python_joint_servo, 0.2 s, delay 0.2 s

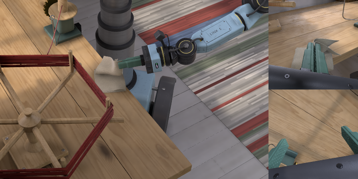R joints 97 70 -86 111 96 -99 41, 398 -361 230, 0 0 -100, 0 -100 0, 110. L joints 20 60 -59 114 -26 19 51, 359 107 63, 34 -92 -18, -91 -27 -31, 2. Torso joints 234. Camera 1360 322 1067, -66 -11 -74, -21 98 4
right.servo_j([1.687, 1.222, -1.503, 1.930, 1.671, -1.722, 0.716])
right.gripper.move(0.110)
left.servo_j([0.349, 1.041, -1.037, 1.990, -0.453, 0.335, 0.885])
left.gripper.move(0.002)
torso.move(0.234)

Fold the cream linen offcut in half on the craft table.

left.servo_j([0.348, 1.040, -1.036, 1.990, -0.454, 0.334, 0.883])
left.gripper.move(0.000)
